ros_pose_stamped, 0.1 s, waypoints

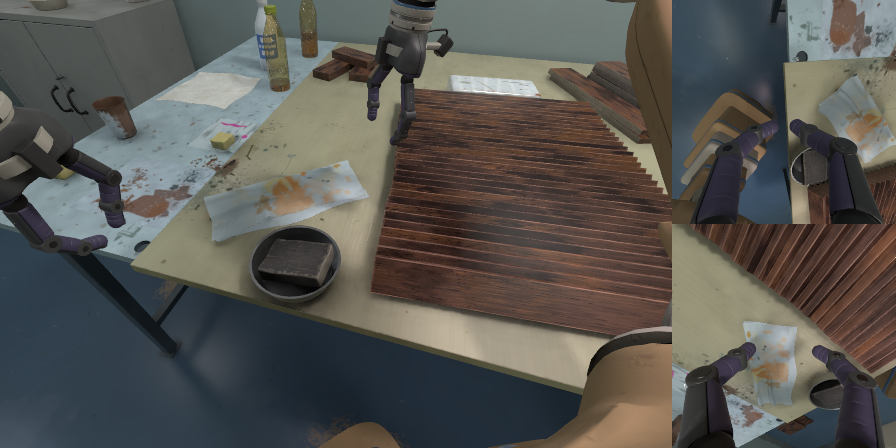R 508 -350 921, 7 10 -99, -99 12 -6, 66, tips 0 -41 146, 0 41 147. L 460 80 922, 14 -12 -98, 68 -71 18, 12, tips 0 15 146, 0 -14 146. Camera 119 -40 1179, 61 -34 -72, -48 -88 0
right_pose: {position: {x: 0.5082, y: -0.3501, z: 0.9209}, orientation: {x: -0.665, y: 0.744, z: 0.014, w: 0.059}}
right_gripper: {position: 0.0662}
right_thumb: {thumb_x: 0.0000, thumb_y: -0.0414, thumb_z: 0.1462}
right_index: {index_x: 0.0000, index_y: 0.0414, index_z: 0.1465}
left_pose: {position: {x: 0.4599, y: 0.0804, z: 0.9217}, orientation: {x: 0.923, y: 0.374, z: 0.045, w: 0.082}}
left_gripper: {position: 0.0124}
left_thumb: {thumb_x: 0.0000, thumb_y: 0.0148, thumb_z: 0.1459}
left_index: {index_x: 0.0000, index_y: -0.0142, index_z: 0.1462}

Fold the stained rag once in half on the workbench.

finished: true
